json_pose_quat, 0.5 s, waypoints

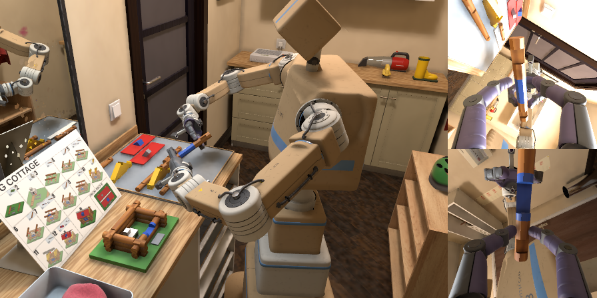R 367 -23 264, -26 97 0, -48 -13 -87, 15, tips 0 -16 145, 0 16 146. L 423 48 234, 20 -96 -19, 54 -5 84, 29, tips 0 23 146, 0 -22 147. Base. Camera 262 1090 841, 1 -88 -48, -100 -3 3
{"right": {"position": [0.367, -0.023, 0.264], "rotation": [0.654, -0.701, 0.092, 0.268], "gripper": 0.015, "thumb": [0.000, -0.016, 0.145], "index": [0.000, 0.016, 0.146]}, "left": {"position": [0.423, 0.048, 0.234], "rotation": [0.628, 0.718, 0.279, -0.107], "gripper": 0.029, "thumb": [0.000, 0.023, 0.146], "index": [0.000, -0.022, 0.147]}, "base": [0.000, 0.000, 0.000]}

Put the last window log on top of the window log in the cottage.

{"right": {"gripper": 0.001, "thumb": [0.000, -0.004, 0.140], "index": [0.000, -0.003, 0.138]}, "left": {"position": [0.425, 0.027, 0.226], "rotation": [0.609, 0.720, 0.324, -0.071], "index": [0.000, -0.023, 0.147]}}
